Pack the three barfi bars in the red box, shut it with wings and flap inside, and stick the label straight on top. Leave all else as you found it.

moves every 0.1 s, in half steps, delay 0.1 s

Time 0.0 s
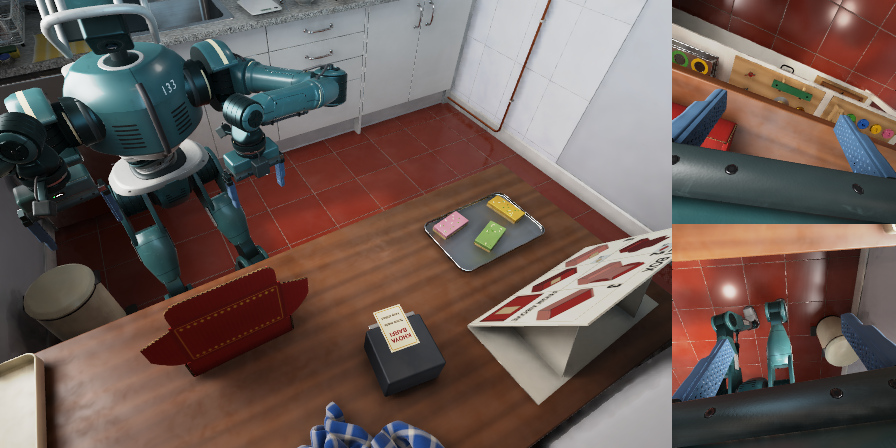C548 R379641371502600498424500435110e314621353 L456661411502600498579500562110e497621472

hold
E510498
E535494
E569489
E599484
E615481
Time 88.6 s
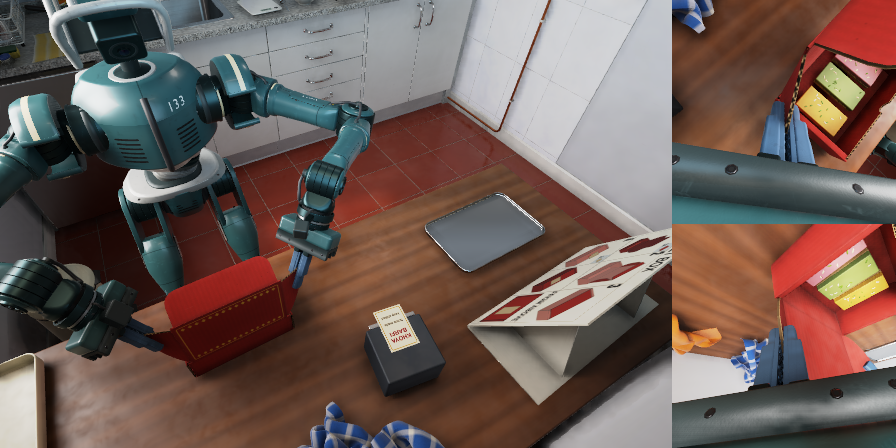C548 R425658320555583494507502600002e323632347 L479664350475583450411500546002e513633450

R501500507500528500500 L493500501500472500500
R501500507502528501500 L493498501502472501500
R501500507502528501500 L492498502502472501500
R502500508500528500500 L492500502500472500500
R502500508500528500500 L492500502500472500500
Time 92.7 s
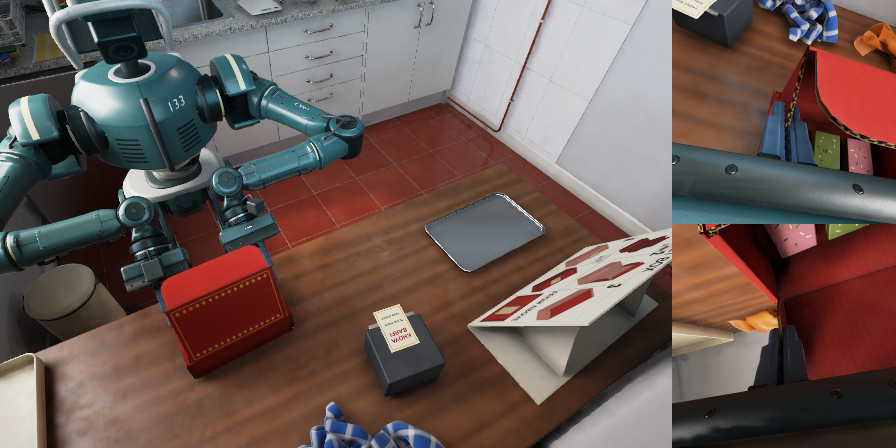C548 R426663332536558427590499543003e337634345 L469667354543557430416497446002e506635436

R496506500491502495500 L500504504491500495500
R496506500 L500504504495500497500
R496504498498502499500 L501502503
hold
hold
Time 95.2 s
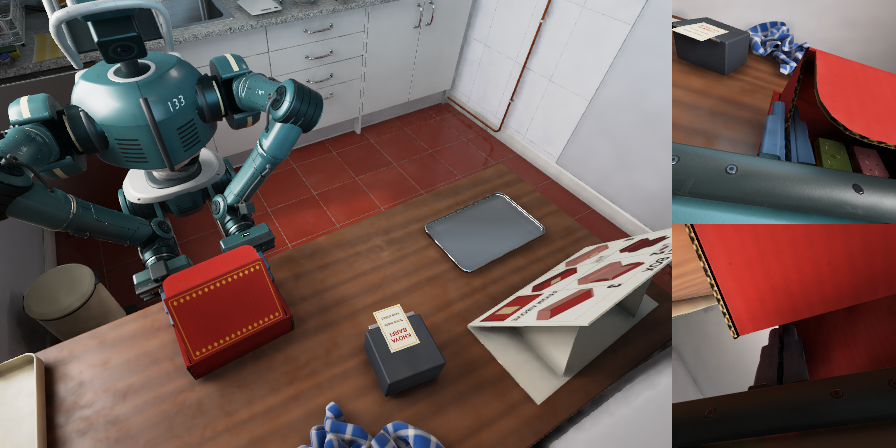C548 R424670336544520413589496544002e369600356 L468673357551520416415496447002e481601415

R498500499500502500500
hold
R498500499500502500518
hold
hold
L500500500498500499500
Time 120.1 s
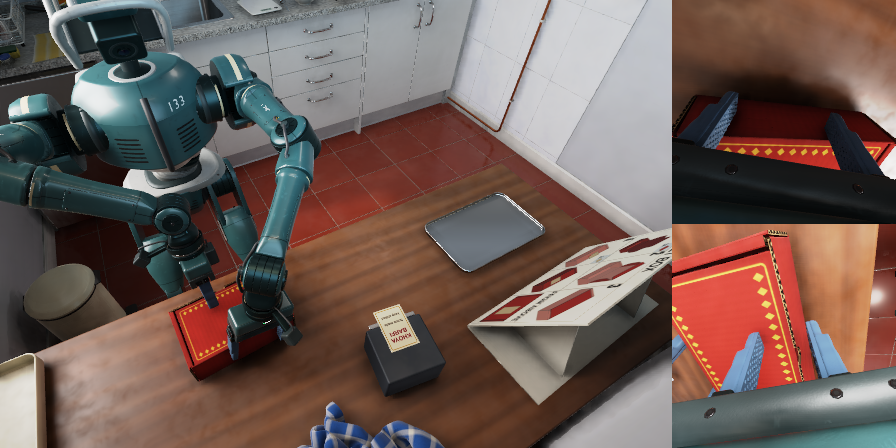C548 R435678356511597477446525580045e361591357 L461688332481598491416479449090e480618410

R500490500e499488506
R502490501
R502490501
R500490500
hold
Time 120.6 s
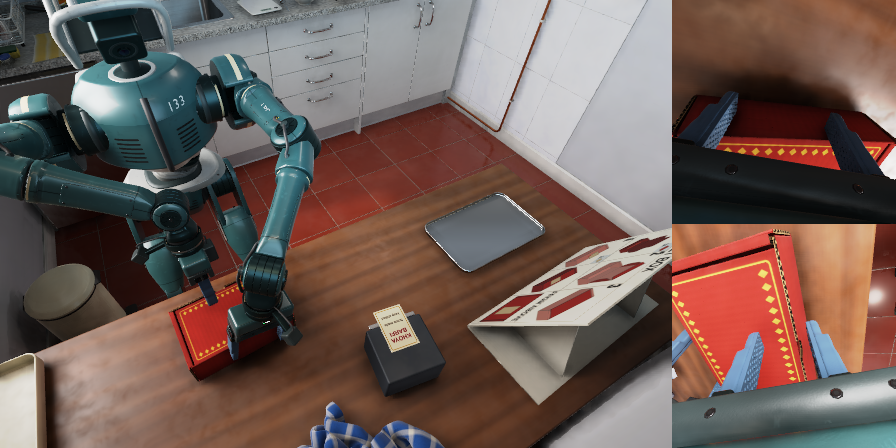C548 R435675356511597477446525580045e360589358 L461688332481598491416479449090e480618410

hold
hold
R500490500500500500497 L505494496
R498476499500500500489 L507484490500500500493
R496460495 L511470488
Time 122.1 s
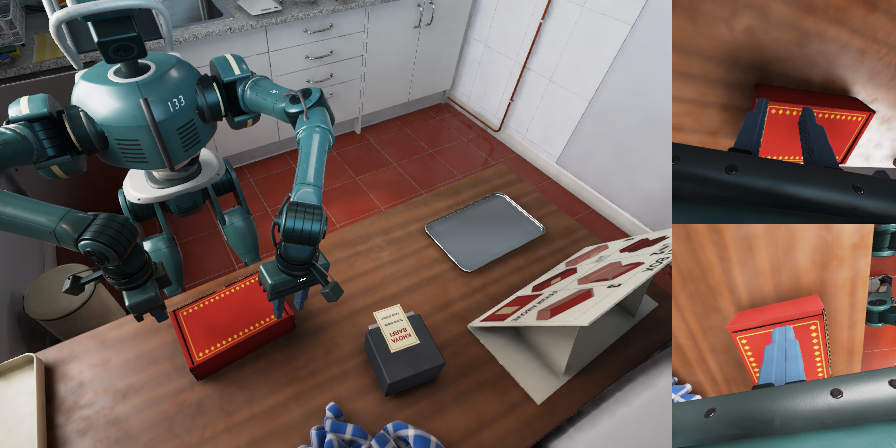C548 R419661331499600497444502583000e345594352 L480662339481598491417479449028e489606420

R480502462505500503500 L523490521
R490500481 L512496511
hold
hold
hold
hold
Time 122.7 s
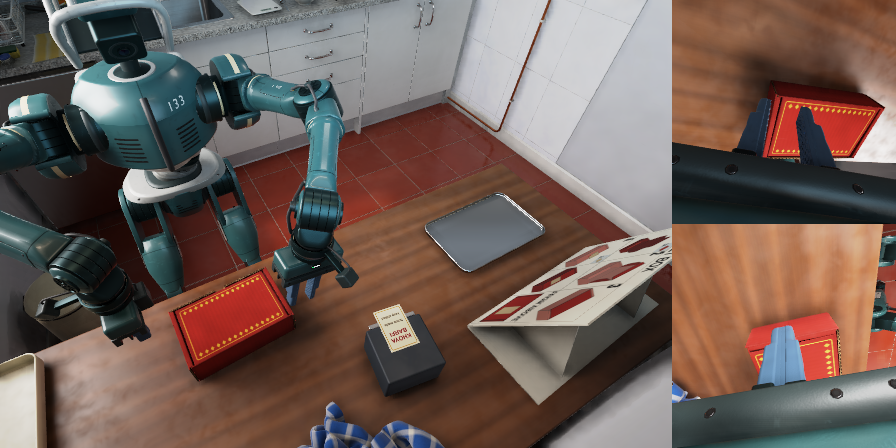C548 R416661326498600499444500583000e345595352 L483660342481598491417479449028e492605422

L498502499497500501500
L494506494495500504500
L490512490491502509500
L485518485485502515500e517512511
L480520482480502521500
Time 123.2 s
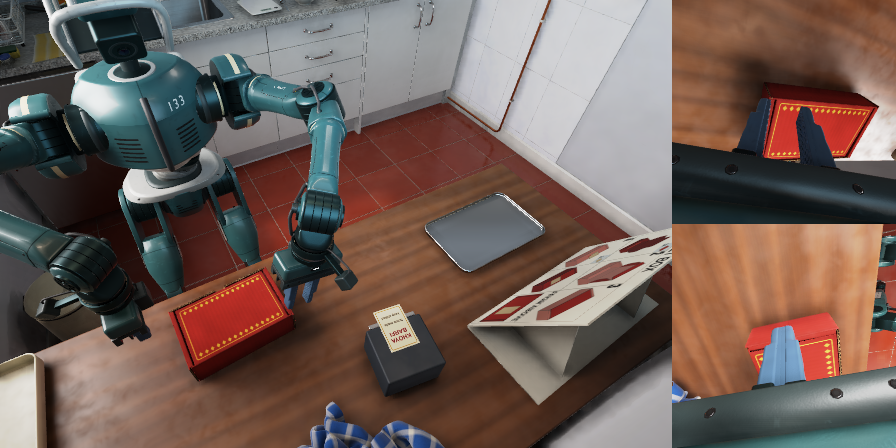C548 R416661326498600499444500583000e345595352 L480663340473595483418468452028e494607424

L476520478475500525500
L473516474469498529500e532528529
L475510475464494533500
L479502475462490534500e537532540
L485496476461486536500
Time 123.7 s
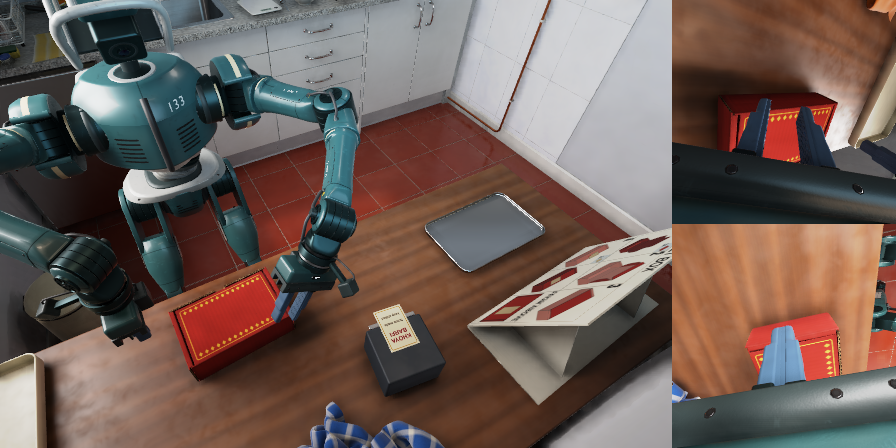C548 R416661326498600499444500583000e345596352 L473666333452577458432437462028e503615432

L496488478458478536500e539538550
L511480483458472536500
L528474490460466533500e534538564
L544476498463460530500
L560476507467454528500e528534567
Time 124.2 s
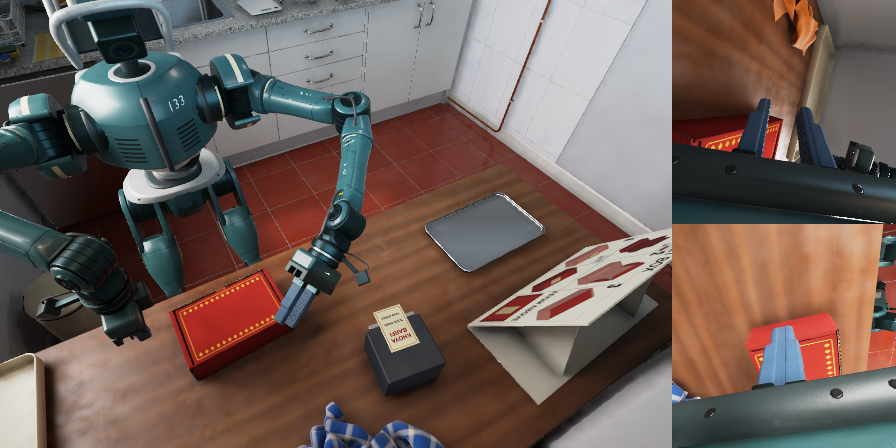C548 R416661326498600499444500583000e345596352 L479659328453536419468408478028e512625447

L574480519472450526500
L582488530479448523500
L587498537483448518500
L588502547487448516500e511522565
R500500500 L586510555493450512500e507520563
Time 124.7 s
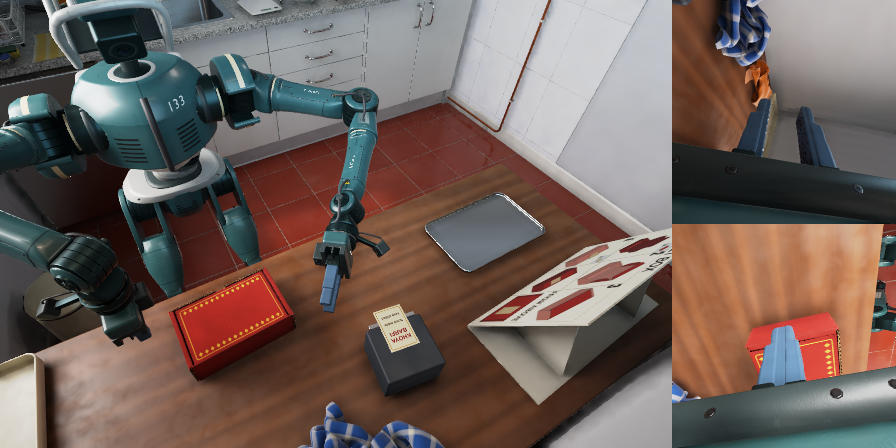C548 R416661326498600499444500583000e345595352 L502657337492515401494401485028e517632465

L580516558500454509500
L569518557502458508500e502510551
L558520556503464506500
L549520553504470505500
L537514545505476503500
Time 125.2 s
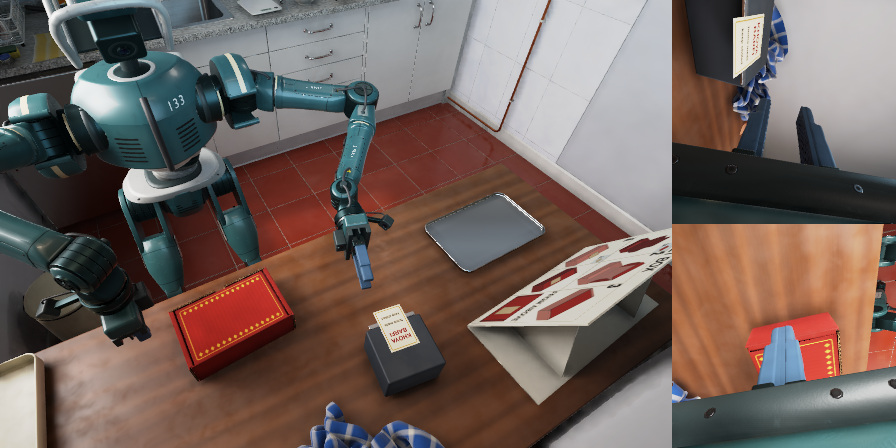C548 R416661326498600499444500583000e345595352 L519661350522518404504402483028e517634478

L526512532505482503500
L515508519502488501500
L507504508
hold
L500500500
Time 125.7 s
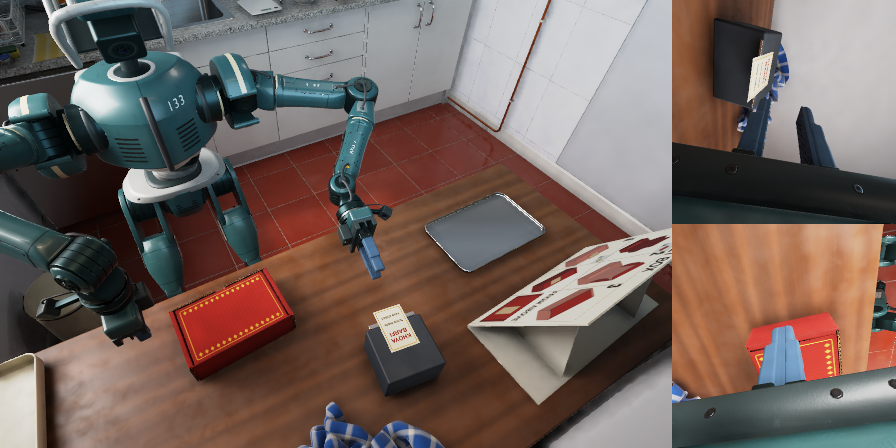C548 R416661326498600499444500583000e345595352 L523663355531520407507402481028e517634481

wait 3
L501506498
L502514496498500499500
L503524495492500498500
L503534490488500496503
L506540485487500495500
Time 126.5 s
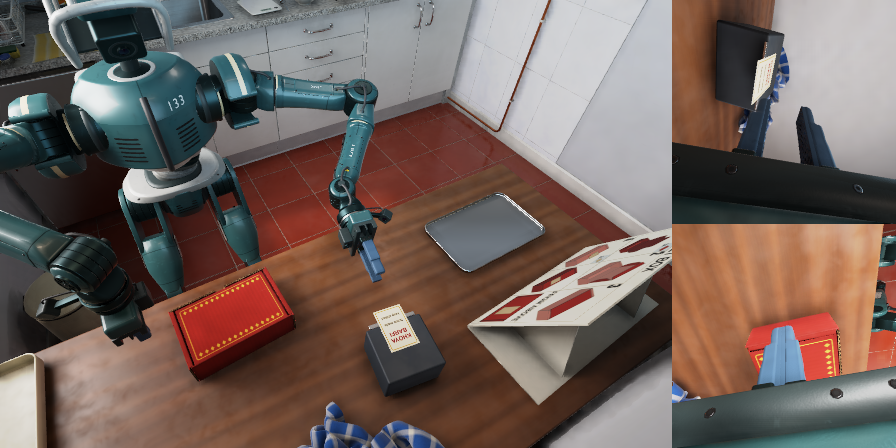C548 R416661326498600499444500583000e345595352 L523668354531515406506401486029e517638480

L508538481487500495496
L508532481487500495500
L506522480487500495500
L506516480490500497500
L506514480495500497500
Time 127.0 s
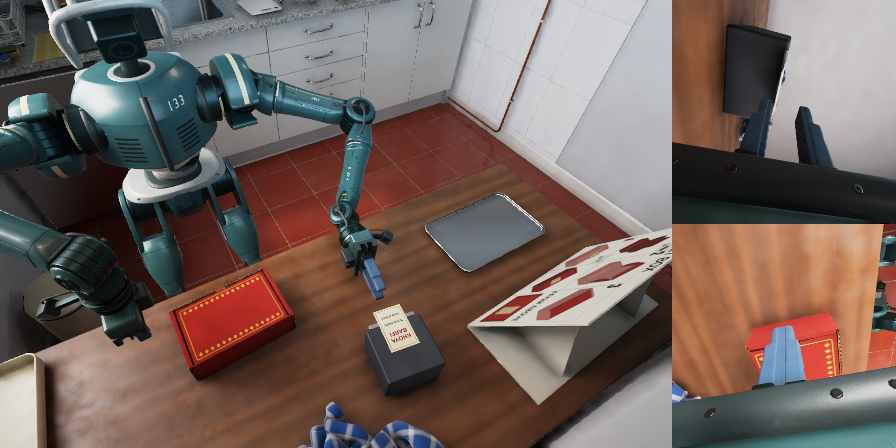C548 R416661326498600499444500583000e345595352 L525674349532504405502400496025e515648474

L508510481495500497500
L507506483496500498503
L506502489498500499500
L502500492498500499500
L502500496498500499496
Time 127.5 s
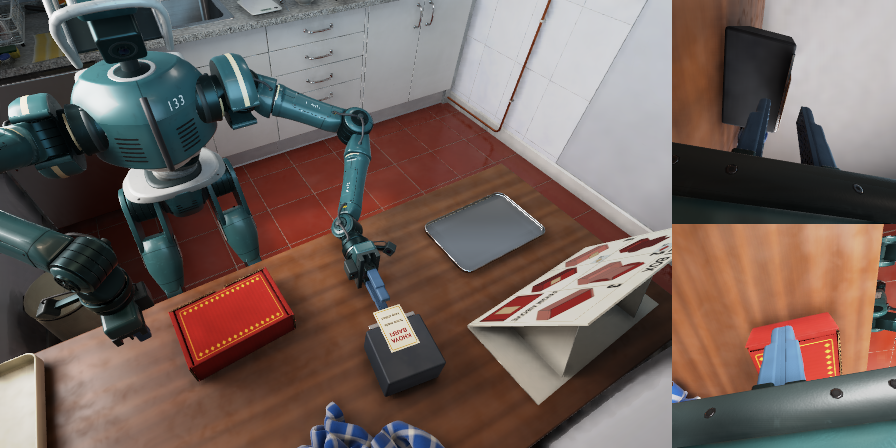C548 R416661326498600499444500583000e345595352 L527676345532500405500400500028e514650471

hold
hold
hold
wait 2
L500500496500500500503
L502498492500500500495
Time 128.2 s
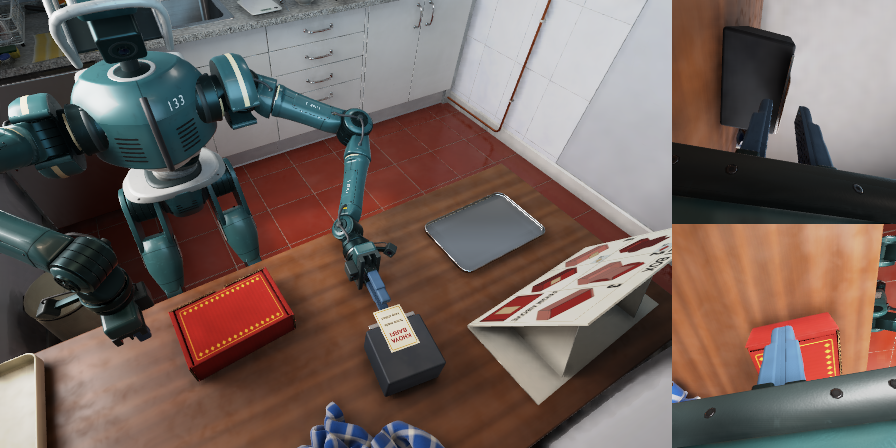C548 R416661326498600499444500583000e345595352 L527676344532500405500400500024e513651470

L503498486
L504500484500500500492
L505500482
L504500484
L503500486
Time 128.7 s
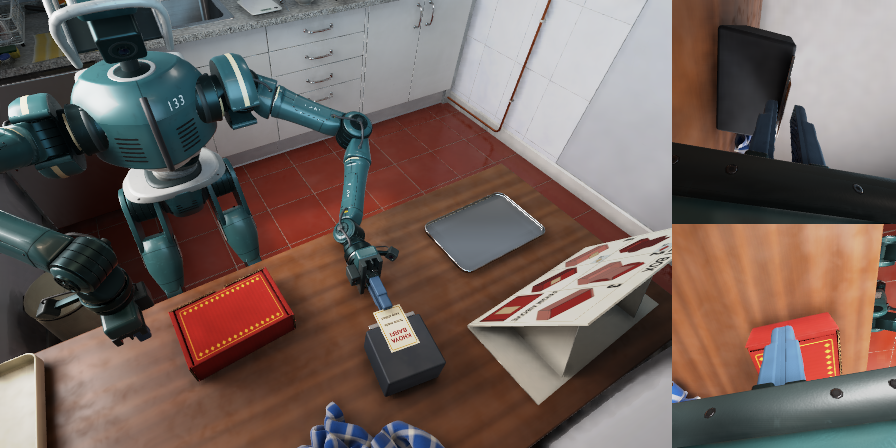C548 R416661326498600499444500583000e345595352 L528676340532500405500400500015e513652467

L503502490
hold
L502500501500500500503
hold
L500500500500500500496
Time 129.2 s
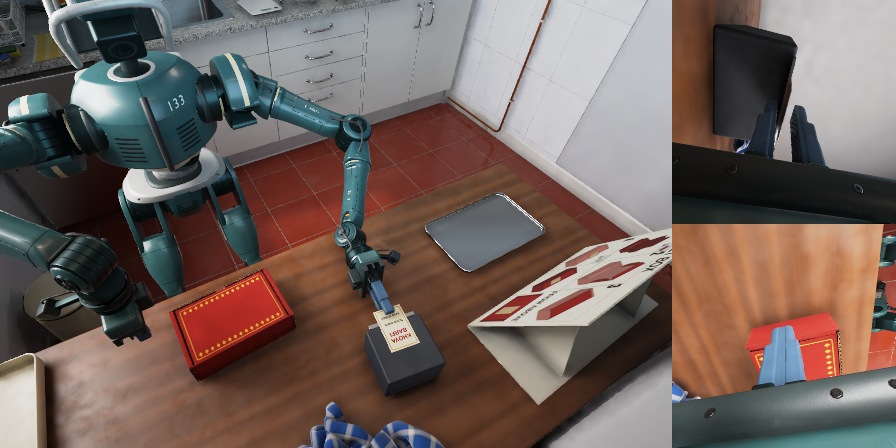C548 R416661326498600499444500583000e345595352 L528676339532499405500400500018e513652466

hold
hold
hold
L500500500500500500486
hold
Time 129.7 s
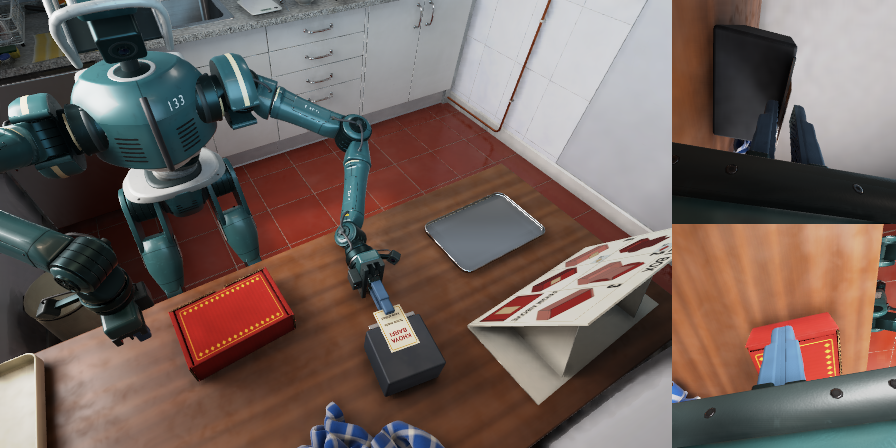C548 R416661326498600499444500583000e345595352 L528676339532499405500400500005e513652466

hold
hold
hold
hold
L500500500502500501500
L500498500504500502500
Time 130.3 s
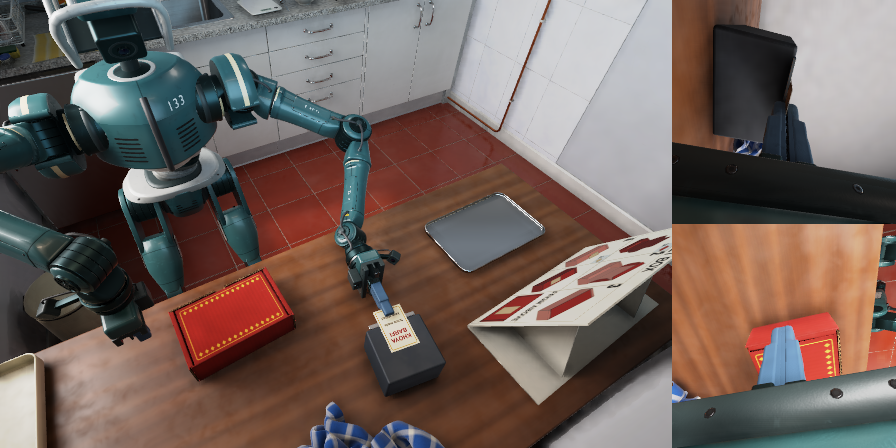C548 R416661326498600499444500583000e345595352 L528676339532500405500400500000e513652466

L500494500507500504500
L500492500508500502500
L498490499510500503500
L499492497512500504500
L501490498512500504500
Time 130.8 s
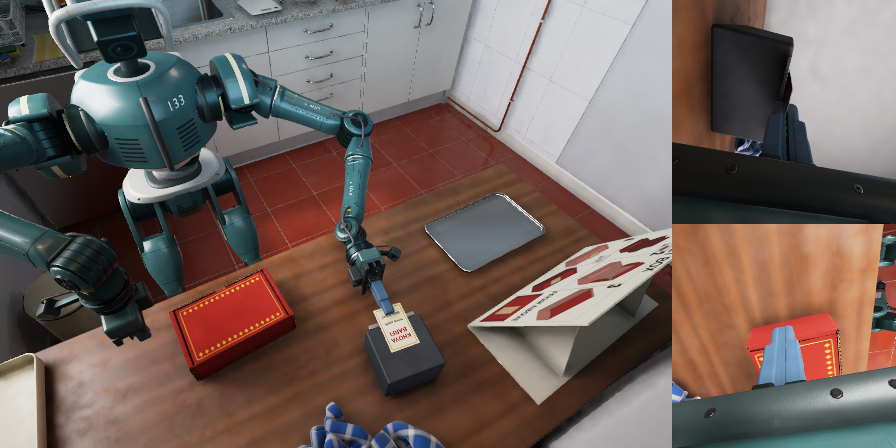C548 R416661326498600499444500583000e345595352 L528675339532507405503400493000e514647466

L500492500512500504500
L500490500510500503500
L500490500509500505500
L500488500507500504500
L500488500508500502500
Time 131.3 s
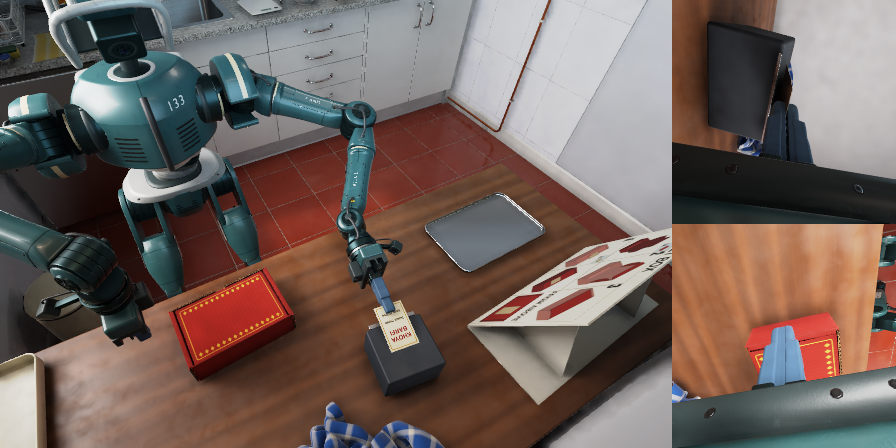C548 R416661326498600499444500583000e345595352 L528672339531517407506402484000e516640465

L501486498
L501484498504500502500
L500484500
L500482500
L500486500
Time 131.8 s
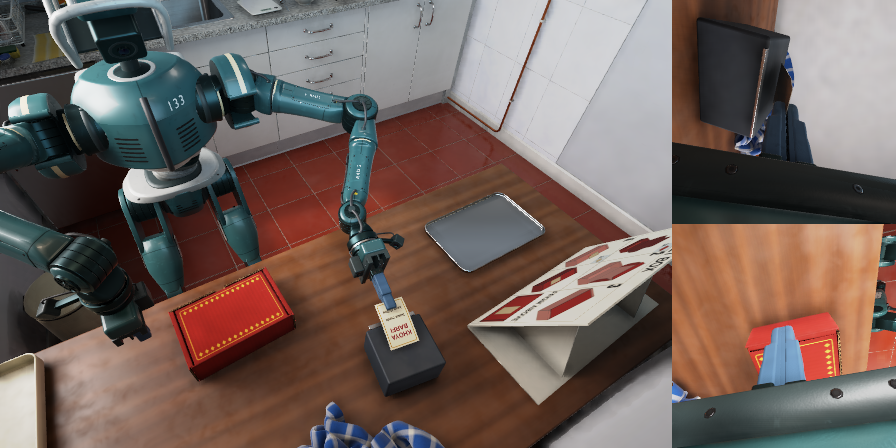C548 R416661326498600499444500583000e345595352 L528668339531521407508402480000e516636465

L500488500
hold
hold
hold
R502500501 L496498507
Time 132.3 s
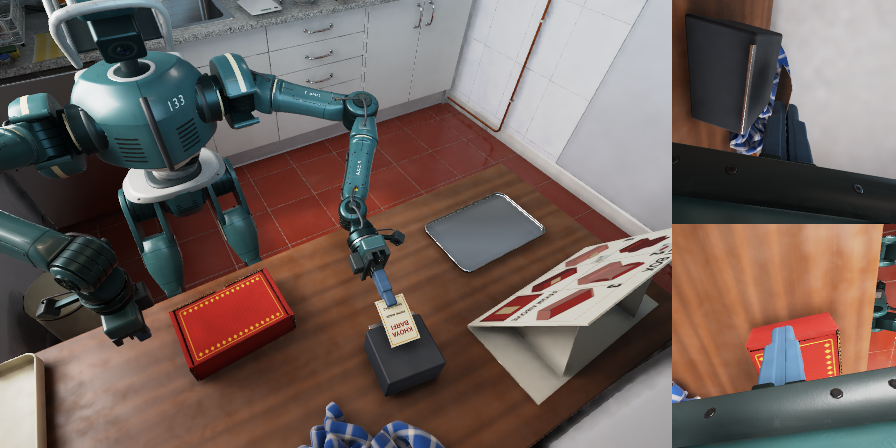C548 R416661326498600499444500583000e345595352 L528666339531521407508402480000e516635465

R505500503 L488494514
R512500504 L474490527500498500500
R517500507 L461486536
R521502507 L451484544500496500500
R525502509 L446484546498496499500
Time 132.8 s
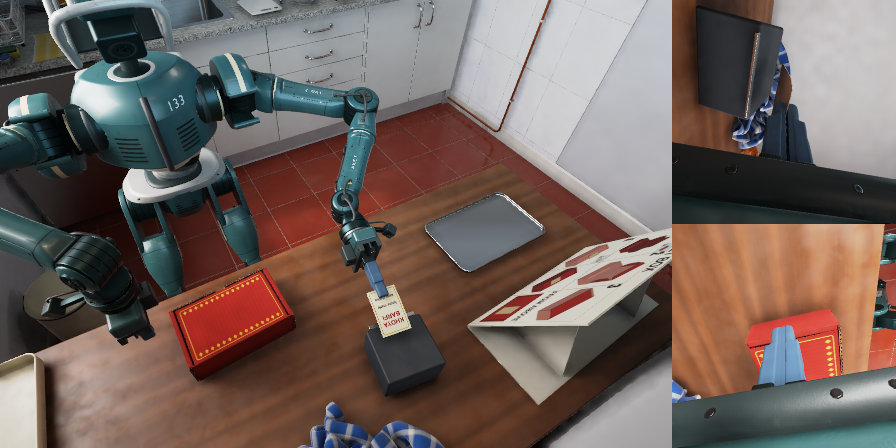C548 R419661327498600499444500583000e348595352 L522664345532521408508402480000e517634472

R523502508 L442490541498496499500
R523500508 L442494537500494500500
R521500507 L436498531500494500500e500498496
R521502507 L432498525500494500500
R523502508 L427498518500494500500
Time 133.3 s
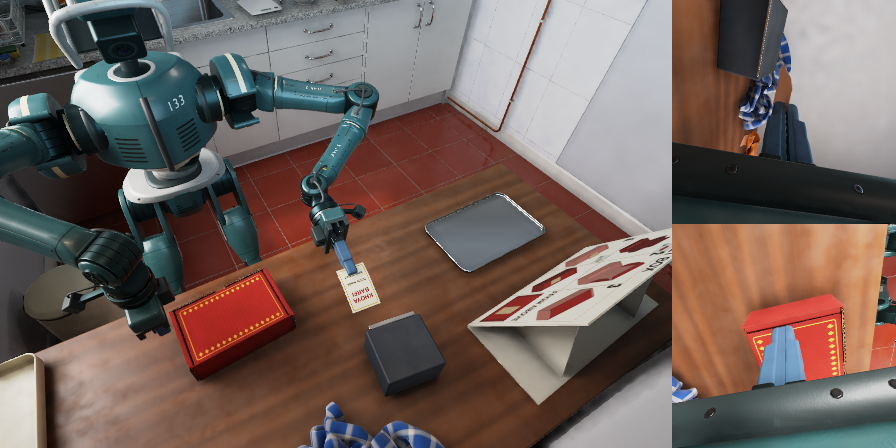C548 R425661329498600499444500583000e353597353 L506662356537520409508402481000e517634473

R526500507 L424496511500494500500
R526500507 L421496508500494500500
R523502508 L418498504
R523502508 L420498501500496500500
R524502506 L423496495500494500500e478512418
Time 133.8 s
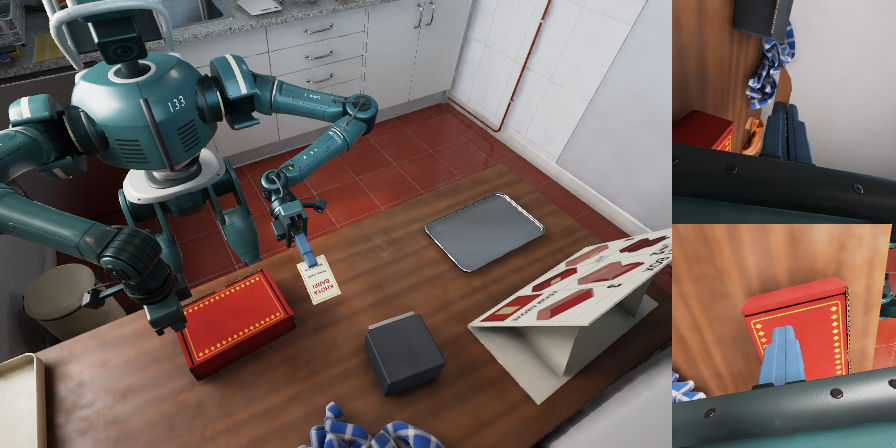C548 R432662331498600499444500583000e360598354 L483661358541520411509402482000e515638459

R524500506 L424500489500494500500
R522502505 L427504484500494500500
R524502506 L424506480500494500500
R524502506e527500510 L422506476500494500500
R523502508 L420508476500496500500
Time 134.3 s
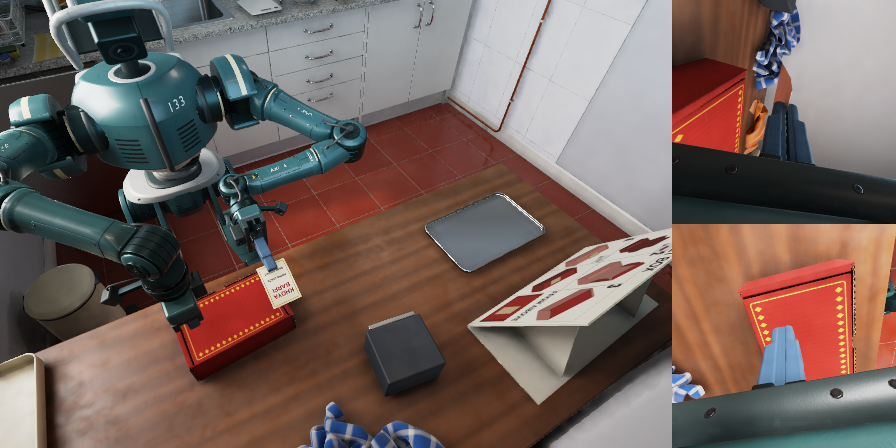C548 R438662333498600499444500583000e366599355 L463662354546521414510402482000e504644436

R521502507 L425510476500496500500e436518425
R523502508500498500500 L433512473500496500500
R523502508 L440512472500496500500
R521502507 L449514477
R521502507 L457512479500498500500
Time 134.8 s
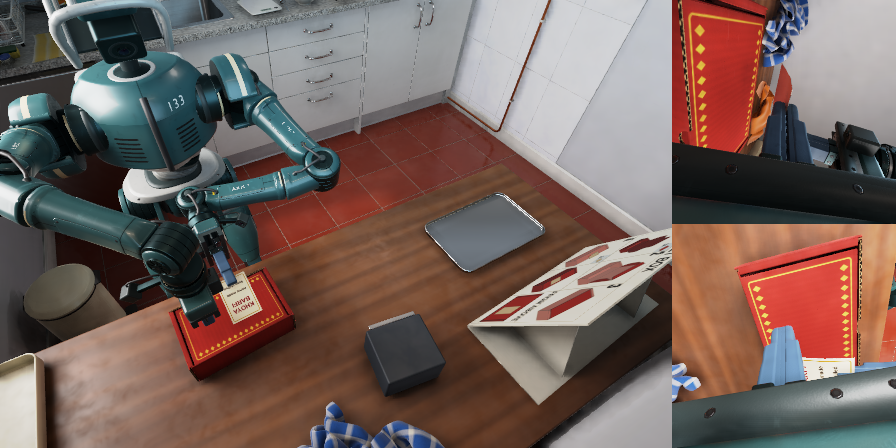C548 R444663335498600499444500583000e372600357 L447665348549521415511402483000e488649420

R521502507 L467510480
R520502506 L477510483
R512500502 L485508490
R508500502 L491506495
L496502498e497494496
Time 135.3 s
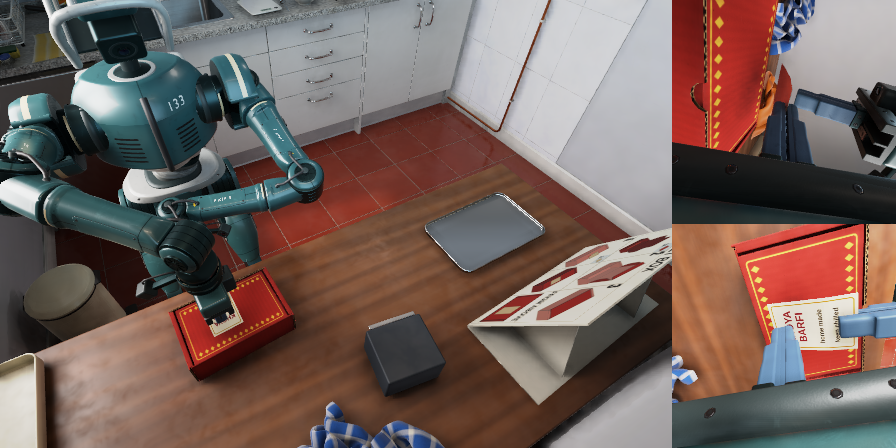C548 R448663336498600499444500583000e376601359 L440667344550520416511402483000e482651416

hold
hold
hold
L502504501
R500502500 L502508501
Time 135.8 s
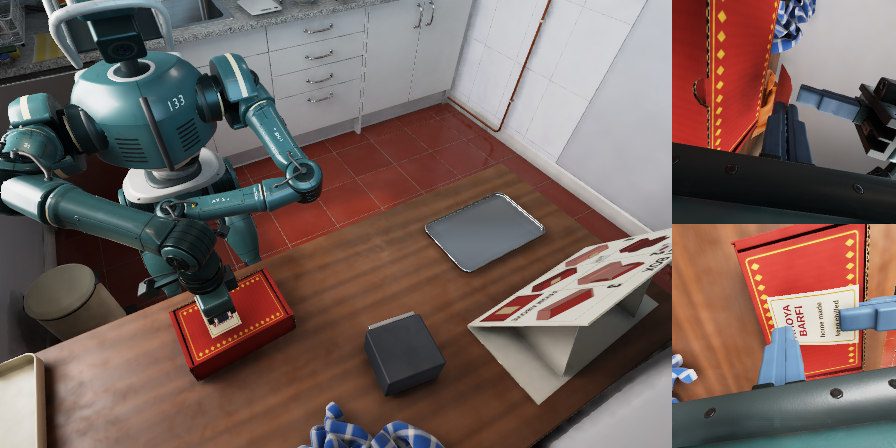C548 R449663336498600499444500583000e376601359 L440667344550521416511402483000e482650416

R500506500 L500514500
R500512500 L500516500
R500514500 L499518502
R500516500 L499516502
R498516499 L500514500
